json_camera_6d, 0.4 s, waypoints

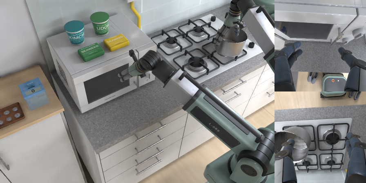R 483 -288 1453, 1 67 75, -85 40 -35, 126, tips 0 -75 146, 12 74 147, -12 74 147. L -27 -82 1241, -32 14 94, 85 -40 34, 93, tips 0 55 146, 12 -55 147, -12 -54 147. Camera 2041, -1 -67 -74
{"right": {"position": [0.483, -0.288, 1.453], "rotation": [0.529, 0.630, -0.568, -0.848, 0.398, -0.349], "gripper": 0.126, "thumb": [0.000, -0.075, 0.146], "index": [0.012, 0.074, 0.147], "middle": [-0.012, 0.074, 0.147]}, "left": {"position": [-0.027, -0.082, 1.241], "rotation": [-0.419, -0.908, -0.007, 0.852, -0.395, 0.344], "gripper": 0.093, "thumb": [0.000, 0.055, 0.146], "index": [0.012, -0.055, 0.147], "middle": [-0.012, -0.054, 0.147]}}

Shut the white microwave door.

{"done": true}
